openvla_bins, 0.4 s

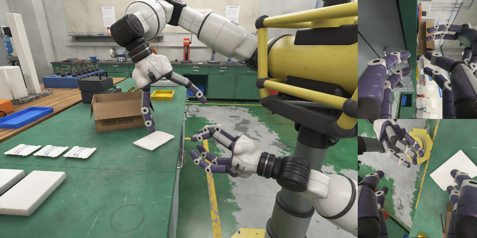R -14 -32 769, 47 79 39, -87 49 6, 202, tips 29 -117 235, 29 117 235, -29 116 235, -29 -116 235. L 82 100 769, -83 -22 52, 1 -93 -37, 42, tips 30 33 234, 29 -34 235, -29 -33 234, -29 34 235. Camera 376, 1 -93 -36

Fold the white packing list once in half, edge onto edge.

123 153 133 128 128 128 255 128 128 128 128 128 128 128 128 128 128 128 128 128 128 128 128 128 128 52 128 128 128 128 128 128 128 128 128 128 128 128
